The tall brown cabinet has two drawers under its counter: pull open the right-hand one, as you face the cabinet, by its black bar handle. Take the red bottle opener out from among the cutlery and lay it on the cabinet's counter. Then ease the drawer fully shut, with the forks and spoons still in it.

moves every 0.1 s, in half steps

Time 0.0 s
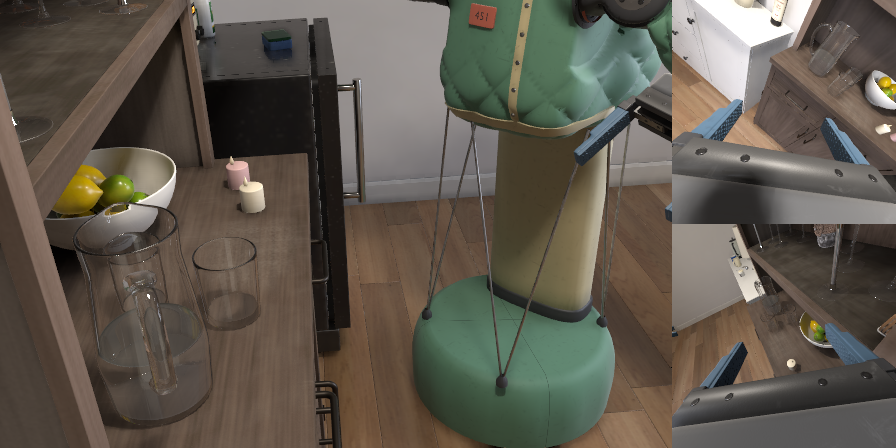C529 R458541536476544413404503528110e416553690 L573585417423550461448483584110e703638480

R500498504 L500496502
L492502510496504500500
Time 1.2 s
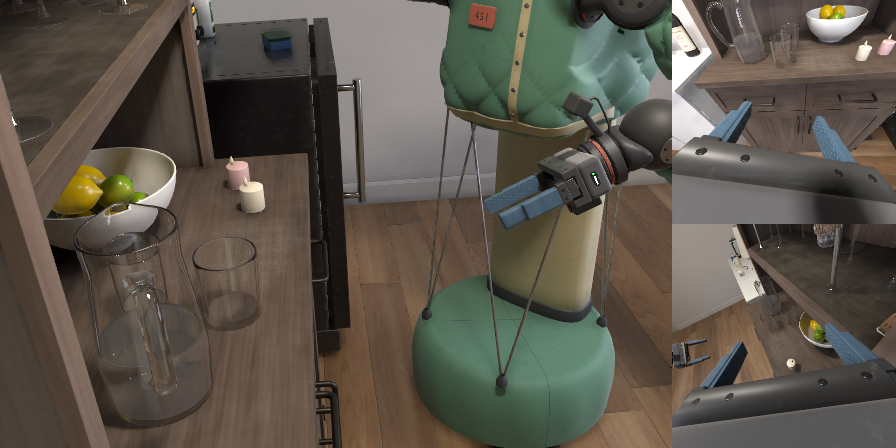C529 R458541536476544413404503528110e416553691 L545610449409539489503533594086e700650488

L441552571468540498486
L443552569468538498500
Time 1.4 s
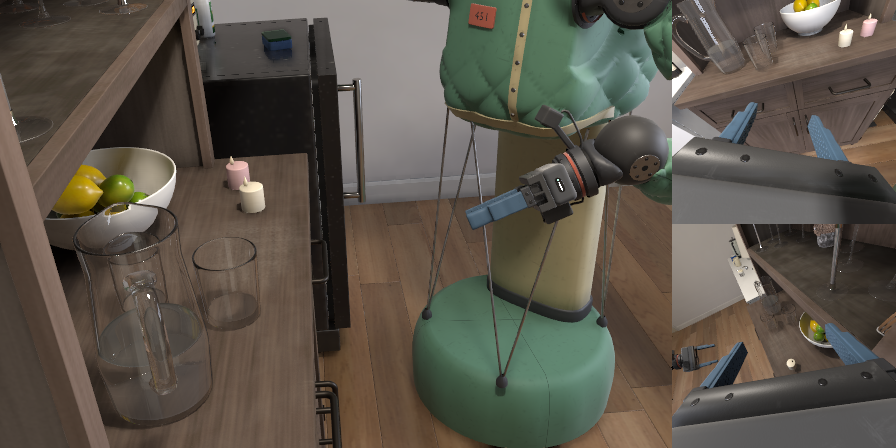C529 R458541536476544413404503528110e416553690 L538616457408539498517544588072e698651488

L443554573468538498487
L443554573468538498500
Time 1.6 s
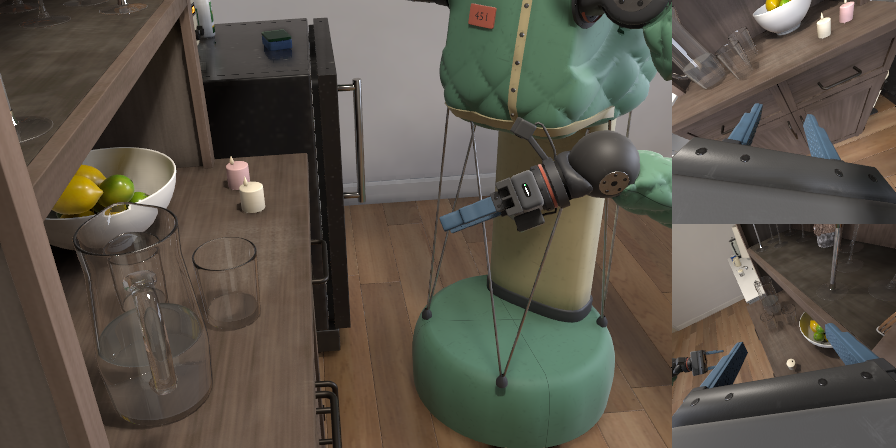C529 R458541536476544413404503528110e416553691 L532623465409540506529555579059e695653487

L443554571468538498491e450522491
L443554569470538498500e444524491
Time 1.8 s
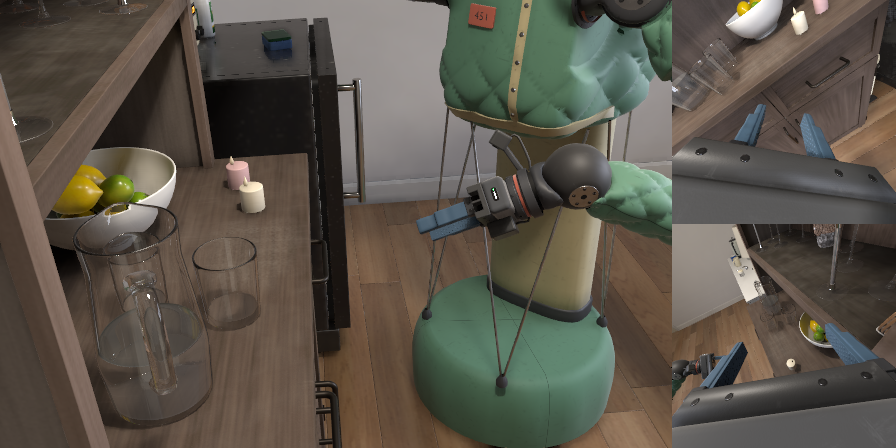C529 R458541536476544413404503528110e416553691 L525629473410542514540563566050e690655486

L443554569468538498500e440522487
L445554565468538498500e438518485
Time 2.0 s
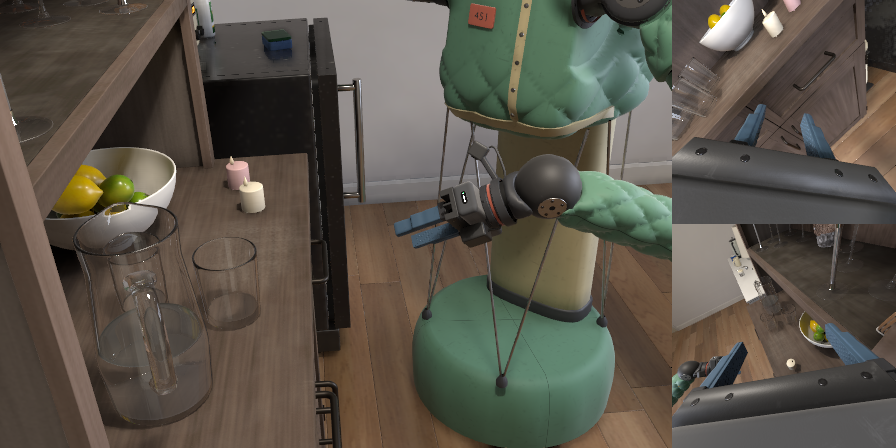C529 R458541536476544413404503528110e416553691 L519635480413544522549571552050e684657485

L445556565468538496500e432518485
L443554563468536496500
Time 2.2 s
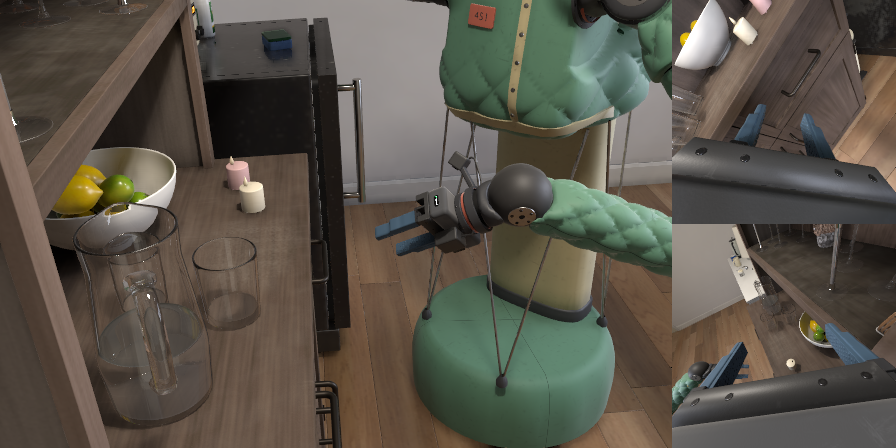C529 R458541536476544413404503528110e416553691 L512642487417548528556575535050e677659484

L441556563468538498500
L443552555472534498500
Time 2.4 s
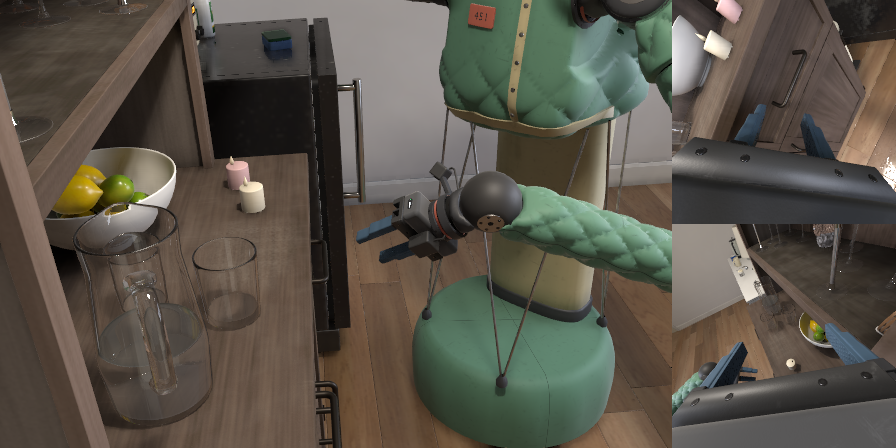C529 R458541536476544413404503528110e416553691 L506648494422552534560578518050e669661482

R504496500 L449548545476526498500
L458538535484518498500
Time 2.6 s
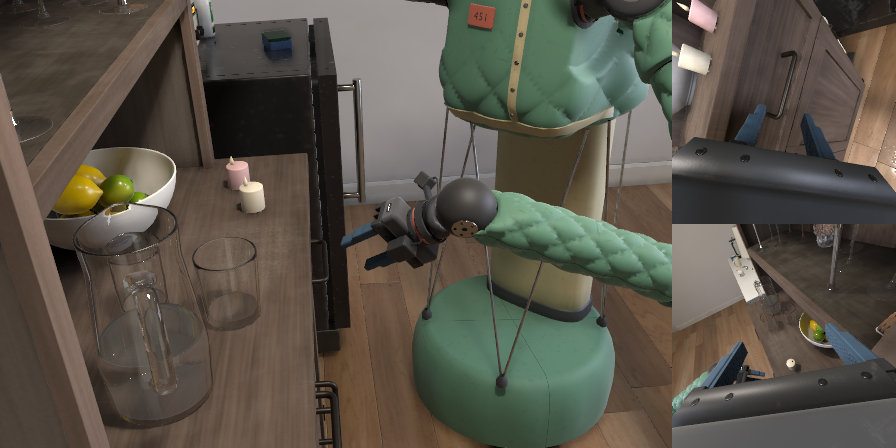C529 R458541536476544413404503528110e416553690 L500654498425555536561579506050e662662482

L468526522
L484512510498502500500
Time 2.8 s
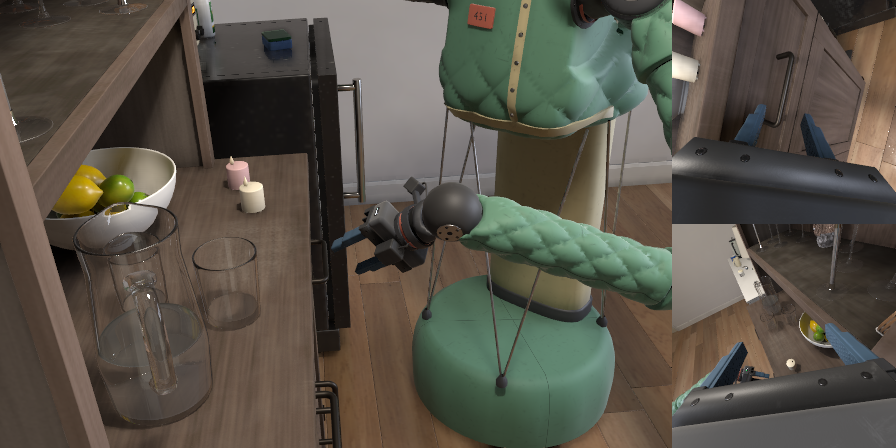C529 R458541536476544413404503528110e416553690 L497656500426556537562579503050e658664482

L496502506
hold
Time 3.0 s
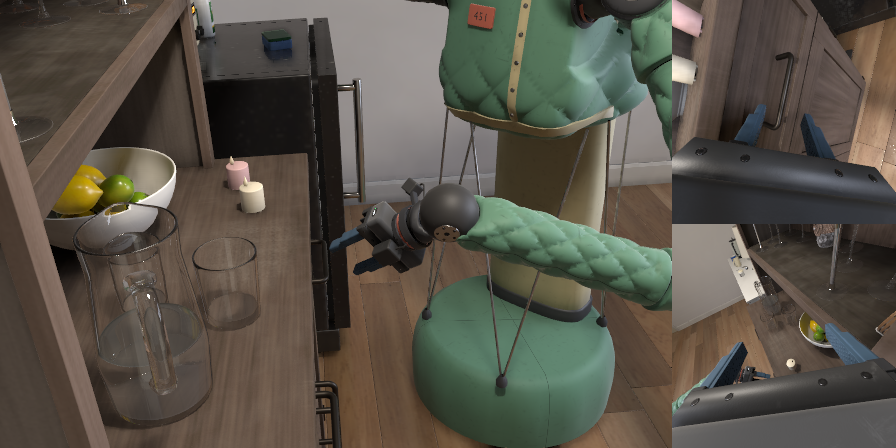C529 R458541536476544413404503528110e416552690 L497657501426556537562579503050e657664482

hold
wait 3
L504496498
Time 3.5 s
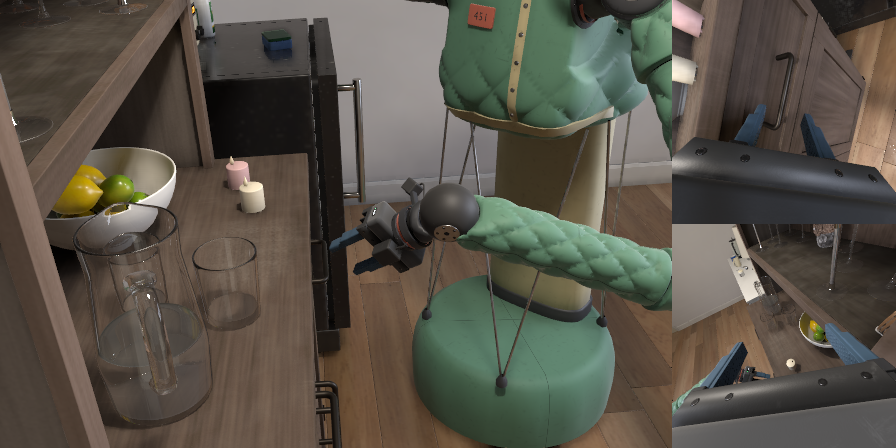C529 R458541536476544413404503528110e416553690 L497657501426556537562579503050e657664482

hold
L504496500
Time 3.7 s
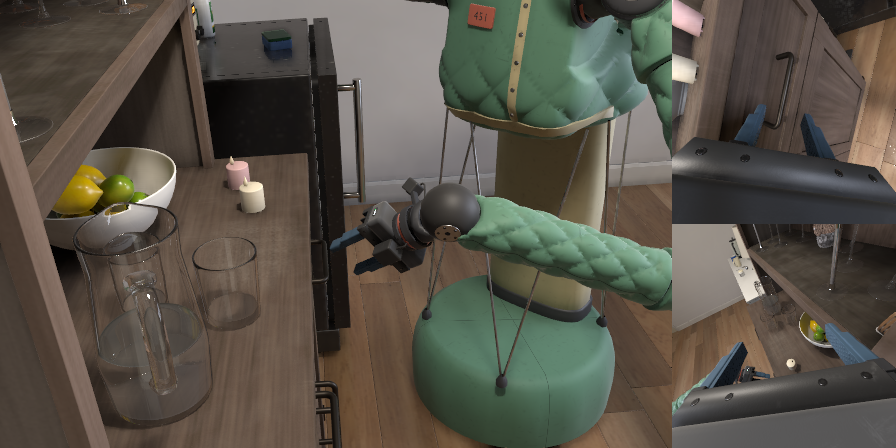C529 R458541536476544413404503528110e416552690 L497656500426556537562579503050e657664482

hold
hold
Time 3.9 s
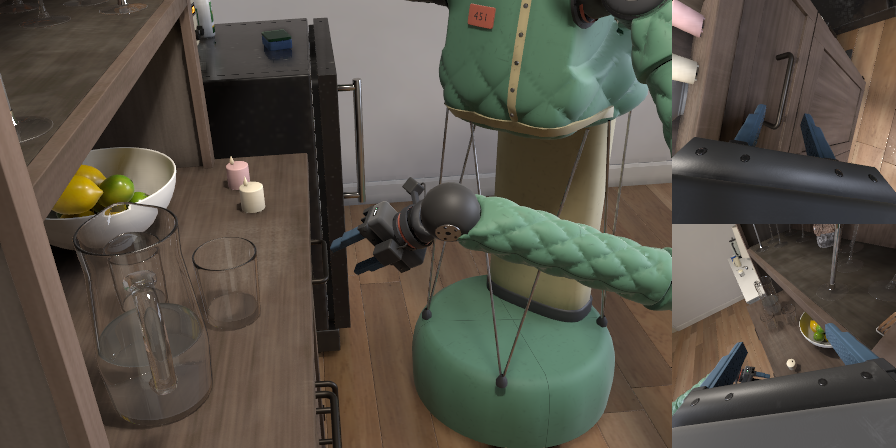C529 R458541536476544413404503528110e416553690 L497656500426556537562579503050e657664482

L486508508500500500486
L470518516
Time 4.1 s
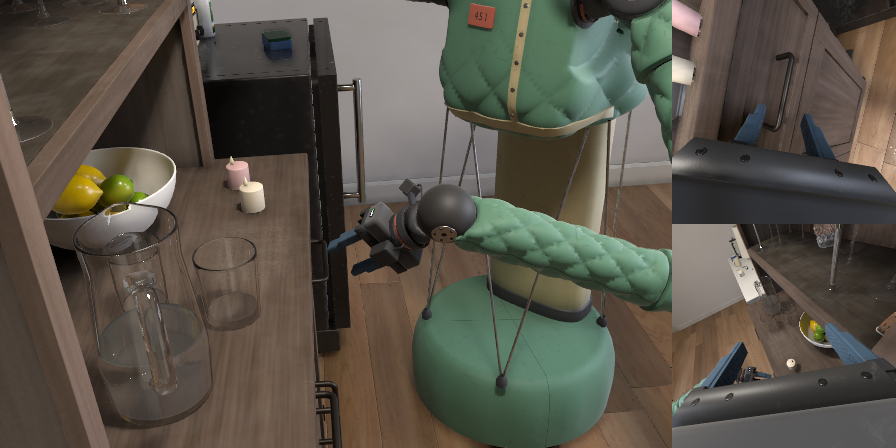C529 R458541536476544413404503528110e416553690 L495658502426556537562579503046e656664482

L460524521
L460528521
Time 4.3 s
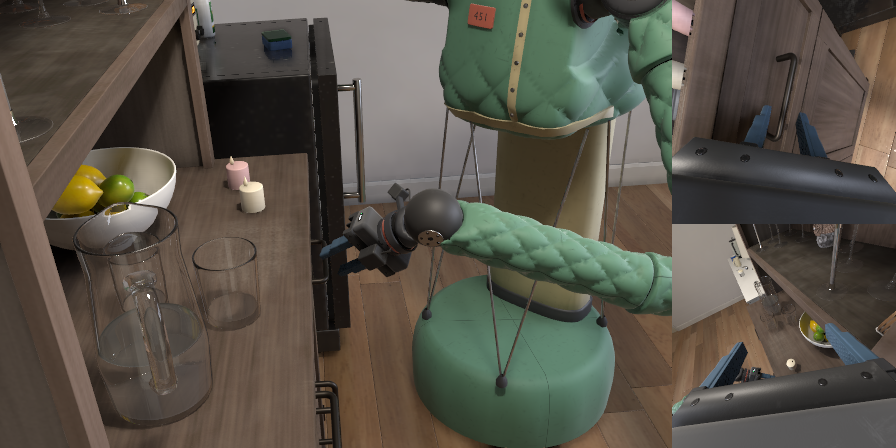C529 R458541536476544413404503528110e416553690 L490661504426557537562579503036e652666484

L468524518e464522518
L480514512
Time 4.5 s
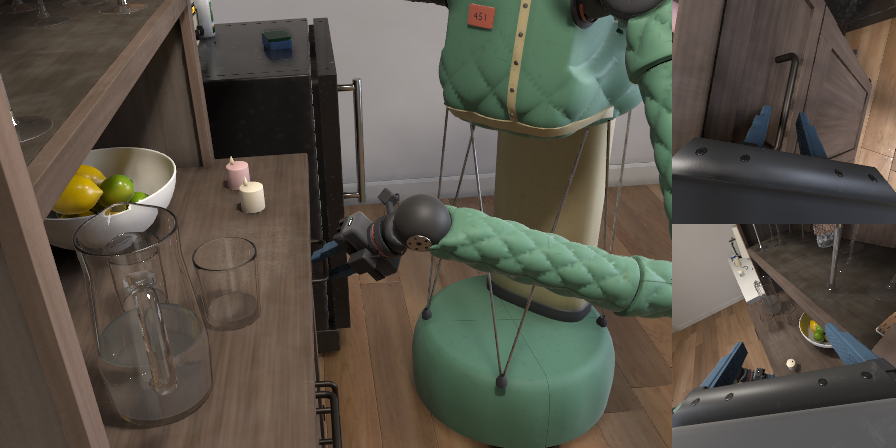C529 R458541536476544413404503528110e416552690 L486664506426556537562579503036e648669486

L492504506
hold
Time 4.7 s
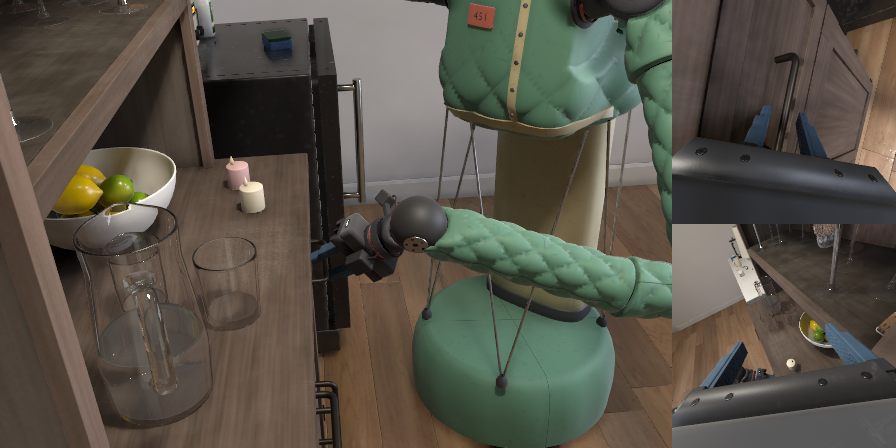C529 R458541536476544413404503528110e416552690 L486664506426557537562579503036e647669486

L502498500
L502498500500500500464
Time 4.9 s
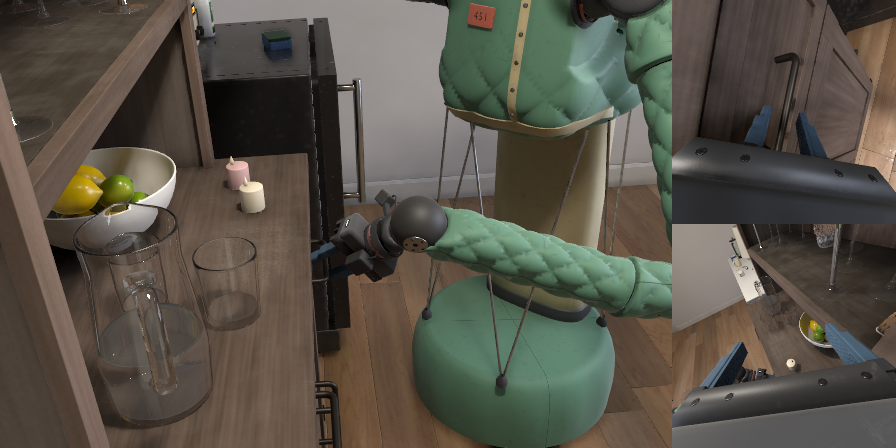C529 R458541536476544413404503528110e416552690 L486664506426557537562579503036e647669486

hold
hold
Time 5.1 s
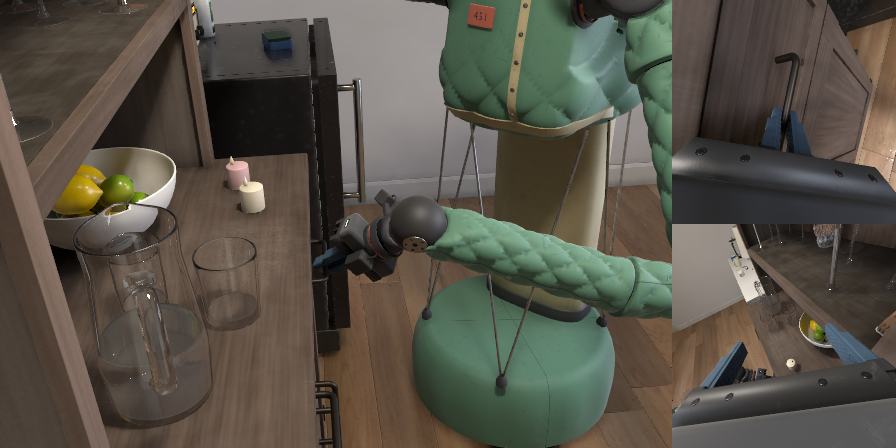C529 R458541536476544413404503528110e416552690 L486664506426557537562579503010e647669486

hold
L504498500
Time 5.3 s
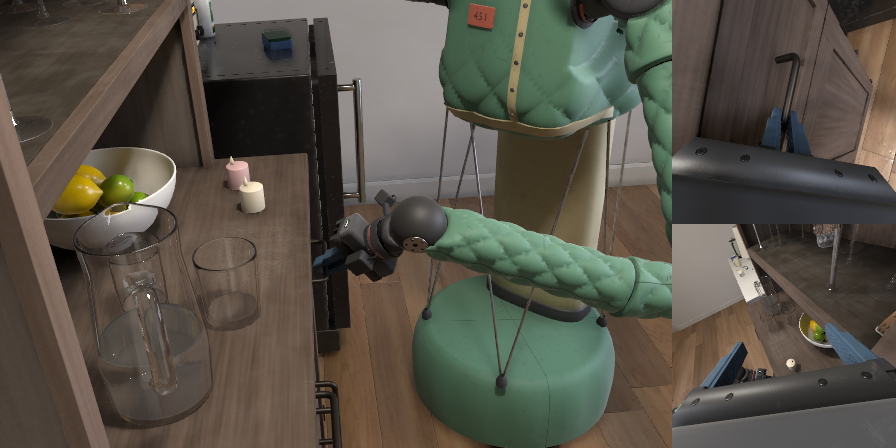C529 R458541536476544413404503528110e416552690 L486664506426556537562579504010e647670486

L514498502
L526498502
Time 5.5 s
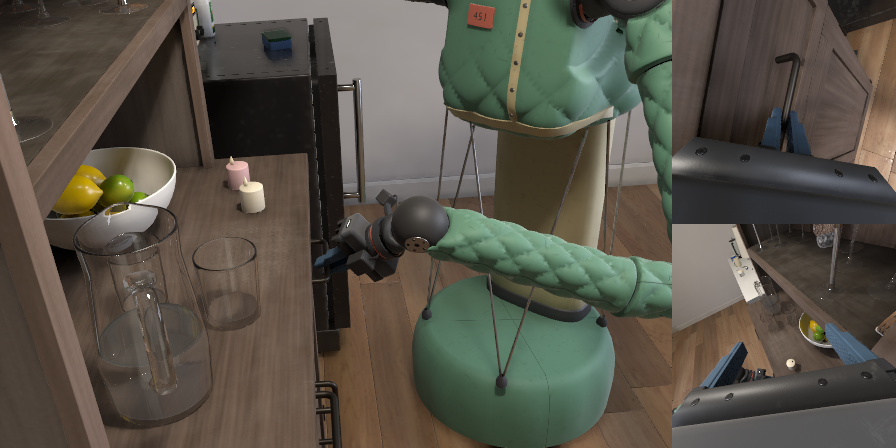C529 R458541536476544413404503528110e416552690 L487664506426556537562579504010e648670486

L546498503
L564498503
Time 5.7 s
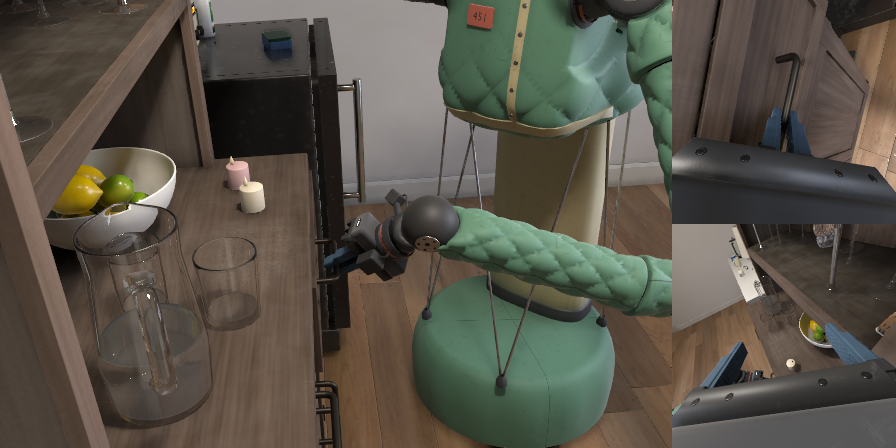C529 R458541536476544413404503528110e416552690 L492664506426556537561579504010e652669486

L584498505
L600498505
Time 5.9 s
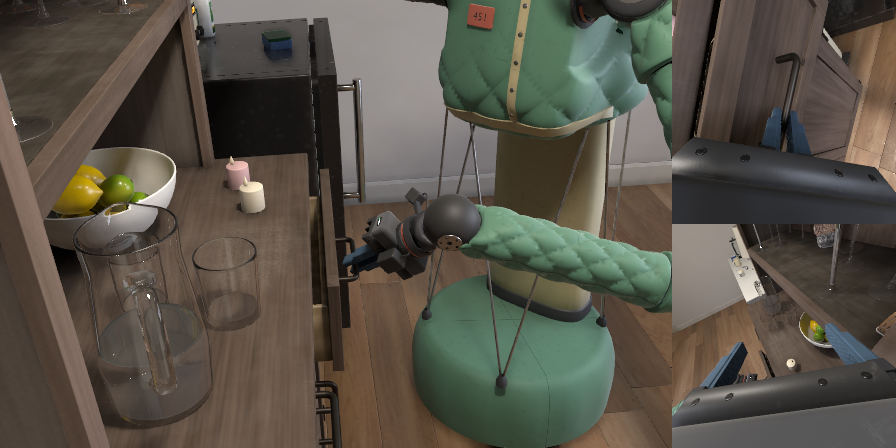C529 R458541536476544413404503528110e416552690 L501664507426556537561579504010e661667486

L606498505
L606498505e604466509
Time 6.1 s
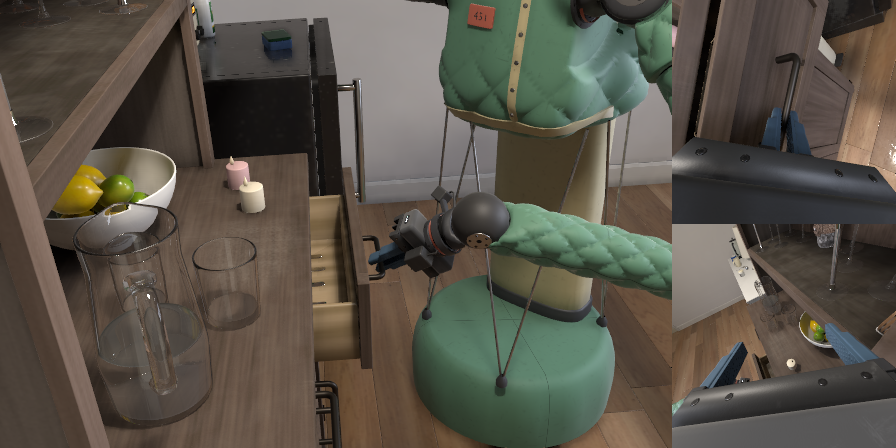C529 R458541536476544413404503528110e416552690 L512664508426556537561579504010e672664487

L608498505
R502498500 L606498505
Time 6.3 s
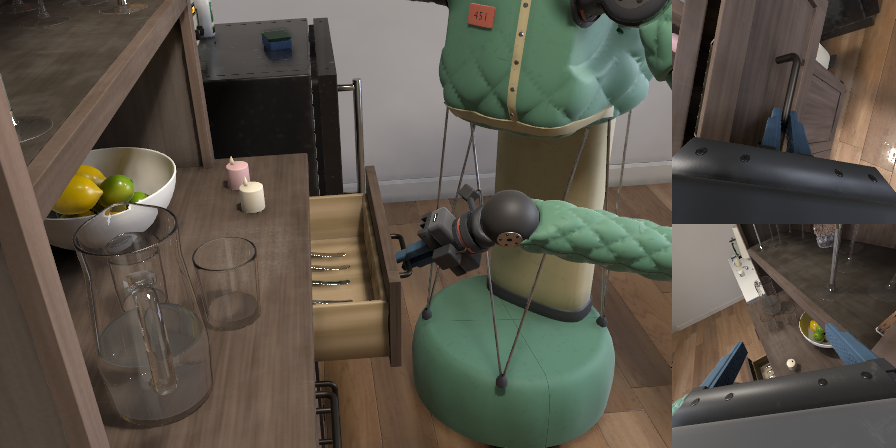C529 R458541536476544413404503528110e416552690 L523664508426556537561579504010e685660488

L606498503
L608498503
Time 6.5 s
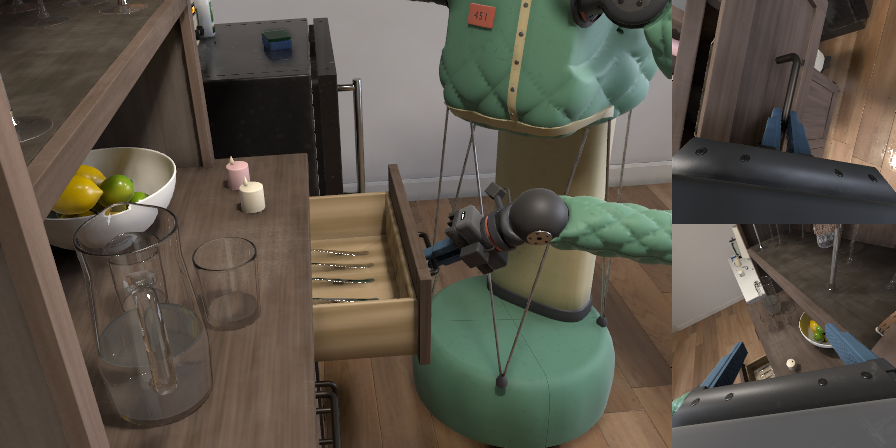C529 R458541536476544413404503528110e416552690 L534664509426556537561579504010e697653489

L604498503
L604498503
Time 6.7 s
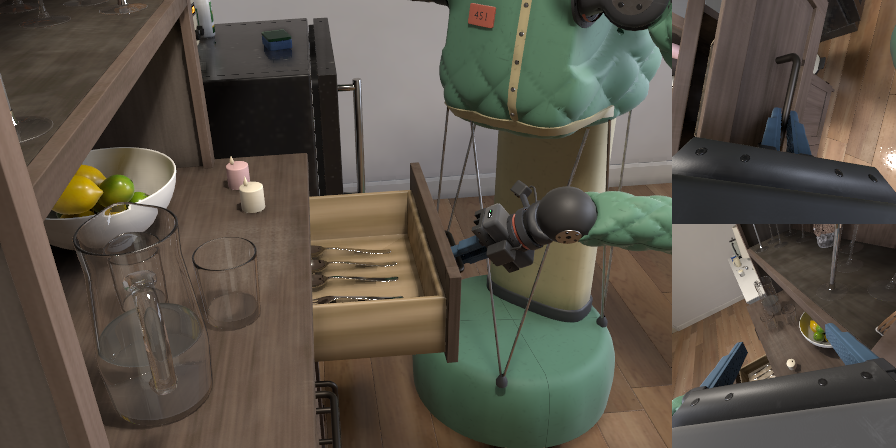C529 R458541536476544413404503528110e416553691 L545664510426555537561579504010e709644490

L596498501
L584498499
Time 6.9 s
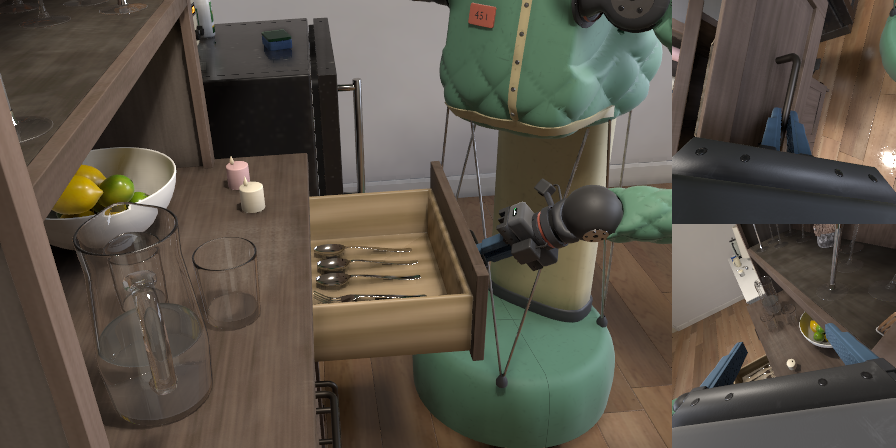C529 R458541536476544413404503528110e416553690 L555664510426555537561579504010e720633491

L570498499
L554498497
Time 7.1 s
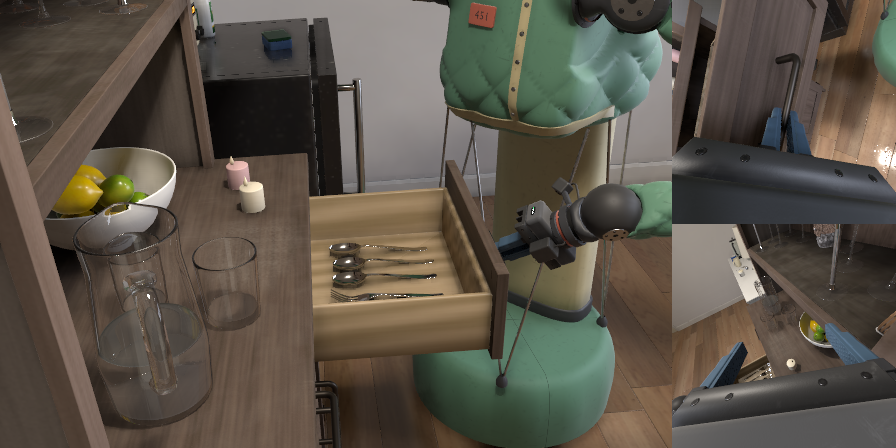C529 R458541536476544413404503528110e416553690 L561664511426555537561579504010e726624491

L538498496
L524498496
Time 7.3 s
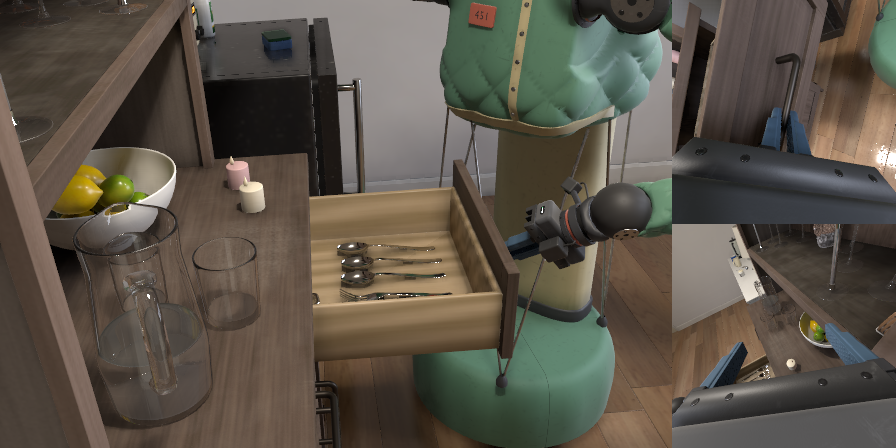C529 R458541536476544413404503528110e416553690 L564664511426556537561579504010e730617490

L516498494
L510498494
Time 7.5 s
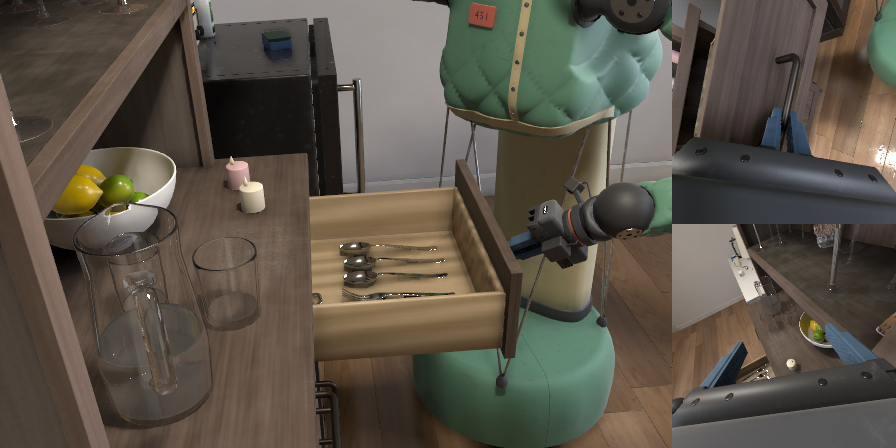C529 R458541536476544413404503528110e416553690 L565664511426556537561579504010e730615490

hold
L506498494498500500500
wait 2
L504498496498500500524
L506496498500500500500
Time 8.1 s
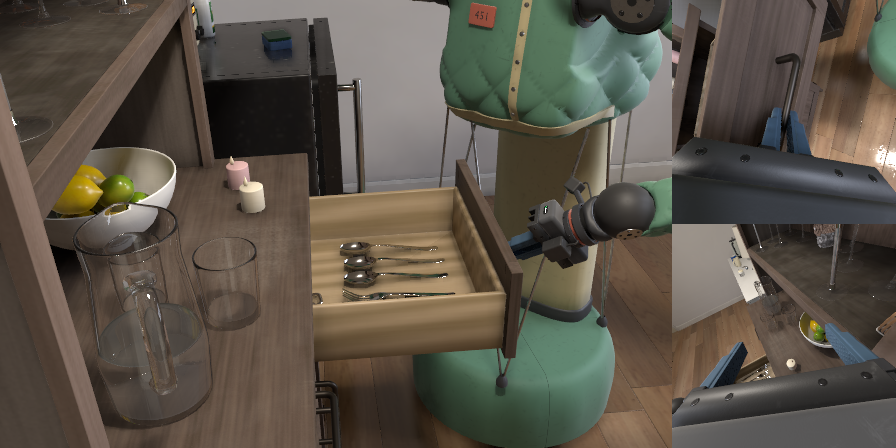C529 R458541536476544413404503528110e416553690 L565664511426556537561579504010e731615490

L516486492
L528472482496500500500
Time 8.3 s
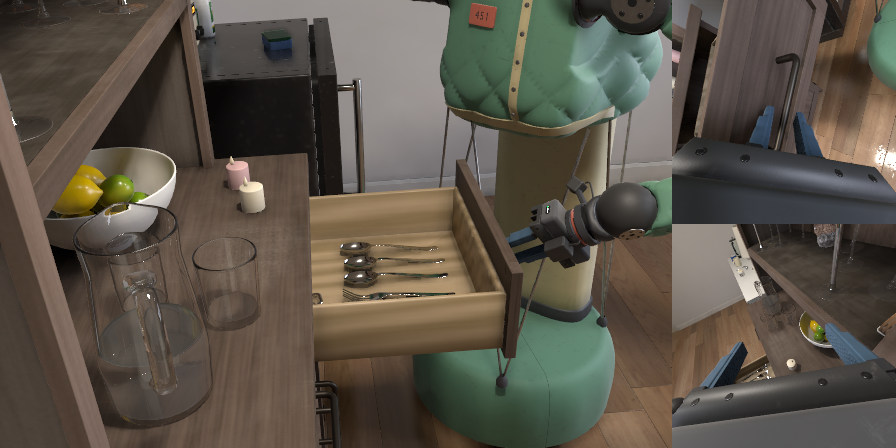C529 R458541536476544413404503528110e416553690 L567663510426555537561579505034e732612490

L526460470488498496500
L517448460480496494500
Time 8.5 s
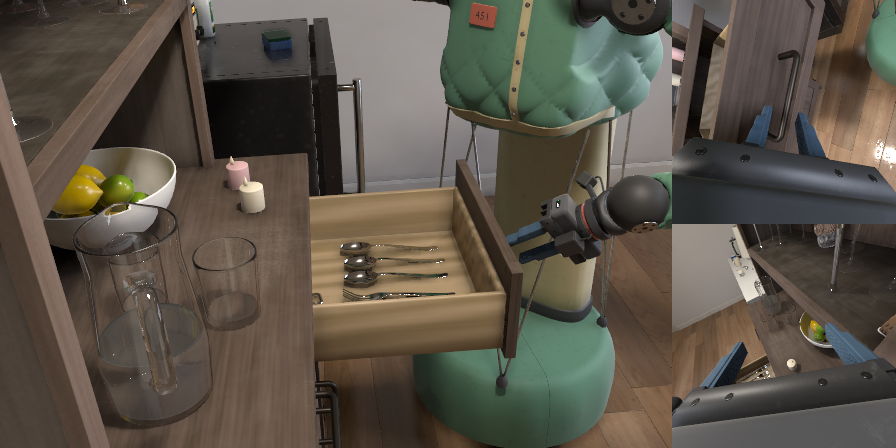C529 R458541536476544413404503528110e416553690 L569659507426558535562578502034e733602487

R500498502 L503442452474496492500
L491442446470494490500
